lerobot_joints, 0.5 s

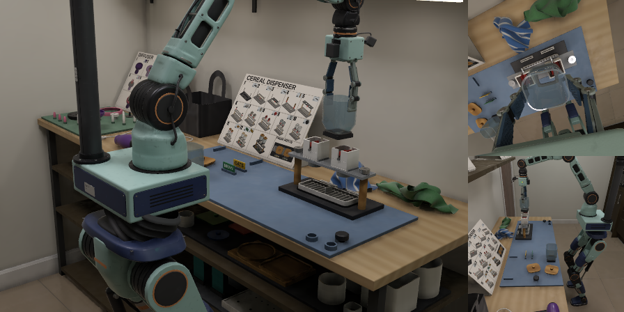R joints 6 30 -6 77 3 73 -4, 574 -90 313, 0 0 -100, -13 -99 0, 83. Torso joints 390. Base. Camera -707 -1142 669, 62 73 -30, 76 -64 1
{"j1.pos": 5.8, "j2.pos": 29.6, "j3.pos": -5.7, "j4.pos": 77.3, "j5.pos": 3.1, "j6.pos": 73.4, "j7.pos": -3.9, "grip.pos": 60, "t1.pos": 390.0, "forward.pos": 0.0, "left.pos": 0.0, "turn_left.pos": 0.0}

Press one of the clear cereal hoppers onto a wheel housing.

{"j1.pos": 9.5, "j2.pos": 30.8, "j3.pos": -5.0, "j4.pos": 78.0, "j5.pos": 2.8, "j6.pos": 71.4, "j7.pos": -13.4, "grip.pos": 50, "t1.pos": 390.1, "forward.pos": 0.0, "left.pos": 0.1, "turn_left.pos": 0.0}
